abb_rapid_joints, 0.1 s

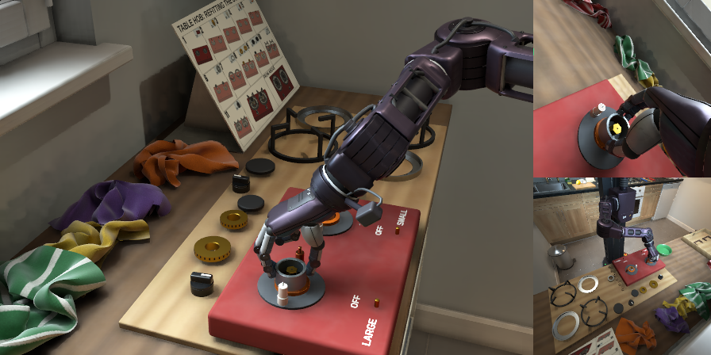R joints 91 37 -102 108 51 -65 74, 534 -61 89, 0 0 -100, 98 17 0, 35, tips 12 14 104, 20 62 106, 5 61 105, -8 36 47, -18 35 43. Torso joints 592. Base. Camera 410 568 586, 21 -85 -49, -97 -24 0
MoveAbsJ [90.6,36.6,-101.9,108.4,50.7,-64.6,73.8], vmax, fine, tool0;
g_MoveTo 35.1;
Set_thumb [12.1,14.0,104.3];
Set_index [19.9,62.3,105.5];
Set_middle [4.9,61.0,105.1];
Set_ring [-8.2,36.2,46.9];
Set_little [-18.1,34.7,42.7];
Set_torso [591.8];
Set_base [0.0,0.0,0.0];

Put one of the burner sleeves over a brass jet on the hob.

MoveAbsJ [90.3,36.5,-102.0,108.3,50.4,-64.5,73.8], vmax, fine, tool0;
g_MoveTo 19.5;
Set_thumb [14.0,28.8,101.3];
Set_index [19.0,55.0,104.4];
Set_middle [4.9,55.7,103.8];
Set_ring [-8.3,36.4,46.8];
Set_little [-17.7,34.3,42.9];
Set_base [-0.1,0.1,0.0];
